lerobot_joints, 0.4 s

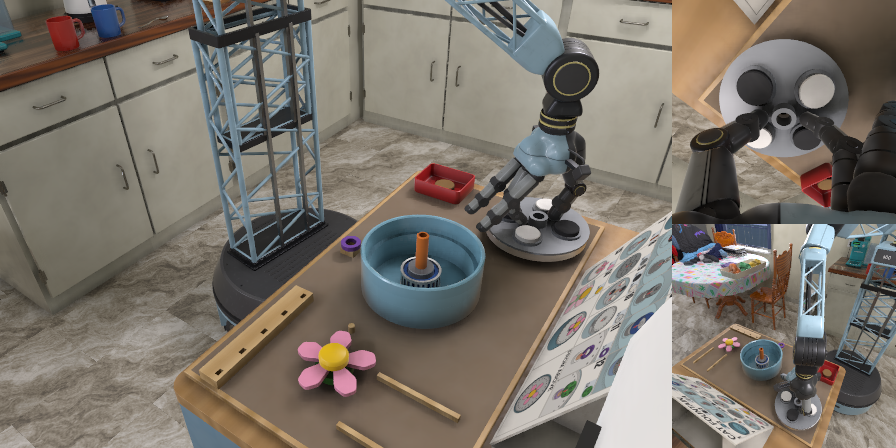R joints 33 88 49 73 106 -52 -21, 829 -80 64, 0 0 -100, -58 -81 0, 42, tips 0 -34 176, 30 123 158, 0 32 178, -30 122 159. Torso joints 783. Camera 1179 -950 666, -59 57 -58, 71 70 -4
{"j1.pos": 33.5, "j2.pos": 87.9, "j3.pos": 49.4, "j4.pos": 73.1, "j5.pos": 106.4, "j6.pos": -52.3, "j7.pos": -21.1, "grip.pos": 28, "thumb_x.pos": 0.0, "thumb_y.pos": -33.7, "thumb_z.pos": 176.2, "index_x.pos": 30.3, "index_y.pos": 123.3, "index_z.pos": 158.3, "middle_x.pos": 0.0, "middle_y.pos": 31.8, "middle_z.pos": 178.5, "ring_x.pos": -30.3, "ring_y.pos": 122.2, "ring_z.pos": 159.2, "t1.pos": 783.0}

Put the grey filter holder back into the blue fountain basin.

{"j1.pos": 33.5, "j2.pos": 87.9, "j3.pos": 49.4, "j4.pos": 73.1, "j5.pos": 106.4, "j6.pos": -52.2, "j7.pos": -21.1, "grip.pos": 18, "thumb_x.pos": 0.0, "thumb_y.pos": -26.2, "thumb_z.pos": 175.6, "index_x.pos": 30.3, "index_y.pos": 124.4, "index_z.pos": 157.4, "middle_x.pos": 0.0, "middle_y.pos": 24.7, "middle_z.pos": 177.9, "ring_x.pos": -30.3, "ring_y.pos": 124.2, "ring_z.pos": 157.2, "t1.pos": 783.0}
